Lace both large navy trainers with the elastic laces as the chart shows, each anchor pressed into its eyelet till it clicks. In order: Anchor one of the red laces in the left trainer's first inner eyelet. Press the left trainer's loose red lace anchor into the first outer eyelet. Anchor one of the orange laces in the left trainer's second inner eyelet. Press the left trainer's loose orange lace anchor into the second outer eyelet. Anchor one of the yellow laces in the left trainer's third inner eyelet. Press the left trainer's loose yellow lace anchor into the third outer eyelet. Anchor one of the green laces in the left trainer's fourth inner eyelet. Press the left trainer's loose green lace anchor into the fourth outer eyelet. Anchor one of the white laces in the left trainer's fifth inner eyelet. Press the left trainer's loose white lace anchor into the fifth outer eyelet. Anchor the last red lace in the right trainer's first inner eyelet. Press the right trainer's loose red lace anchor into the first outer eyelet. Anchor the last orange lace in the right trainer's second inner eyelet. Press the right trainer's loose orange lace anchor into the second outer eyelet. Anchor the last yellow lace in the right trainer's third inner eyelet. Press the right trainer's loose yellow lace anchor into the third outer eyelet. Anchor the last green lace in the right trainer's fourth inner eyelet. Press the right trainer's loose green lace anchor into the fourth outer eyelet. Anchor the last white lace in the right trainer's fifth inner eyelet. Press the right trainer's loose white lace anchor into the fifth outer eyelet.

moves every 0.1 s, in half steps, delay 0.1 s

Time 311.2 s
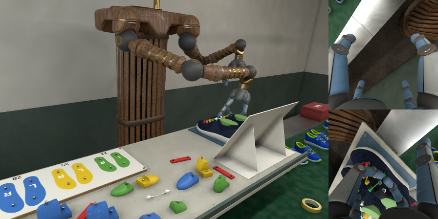C518 R610618598478597496557510418005t500488663i627500672m501513663r374500672e535543549 L639585703500600500421500438196t500610679i610500679m500390679r390500679e581556778

R498496501
R499492503498500501500
R498486504492498502500t500505496m499492494r504500501
R499482505485494502500
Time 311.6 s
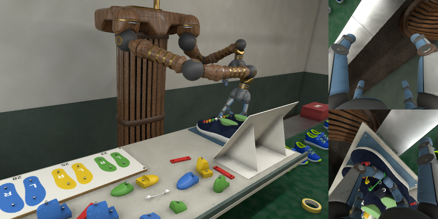C518 R610617598477597495557509418005t500488663i629500671m501513663r381500676e535542550 L639585703500600500421500438196t500610679i610500679m500390679r390500679e581556778

R499480505477492504500r502500501e535466542
R497480507472492508500e541452552
R496482505470490509500e546446561
R495486503469486511500e538448563
